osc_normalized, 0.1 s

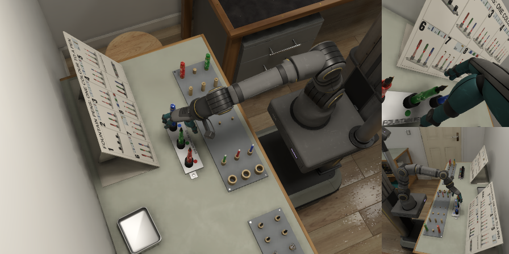R 560 -33 976, -1 2 -100, 82 -57 -2, 80, tips 13 -7 104, 17 85 106, 3 87 105. Base. Camera 776 476 2148, -19 -39 -90, -92 38 3

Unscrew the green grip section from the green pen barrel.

[0.000, 0.006, -0.019, -0.007, 0.001, 0.000, -0.40, -0.003, 0.019, 0.000, 0.000, -0.015, 0.001, 0.000, -0.019, 0.000, 0.000, 0.000, 0.000]
